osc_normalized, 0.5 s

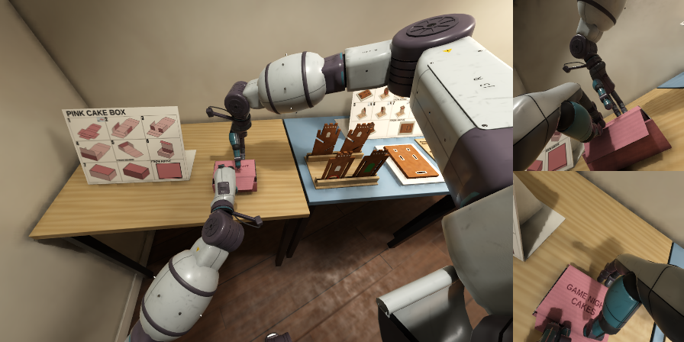R 677 -121 91, -53 15 -83, 81 -21 -55, 92, tips 21 2 153, 30 114 155, 6 114 154. L 595 -60 95, 70 -11 -71, -70 11 -71, 0, tips 19 -56 152, 30 -64 155, 5 -65 154. Base. Camera 150 -24 642, 62 -20 -76, -31 -95 0

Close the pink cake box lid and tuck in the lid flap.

[0.000, 0.000, 0.000, 0.000, 0.000, 0.000, -0.55, 0.000, 0.000, 0.000, 0.000, 0.000, 0.000, 0.000, 0.000, 0.000, -0.286, 0.087, -0.037, 0.000, 0.000, 0.000, 1.00, 0.000, 0.000, 0.000, 0.000, 0.000, 0.000, 0.000, 0.000, 0.000, 0.000, 0.000, 0.000]
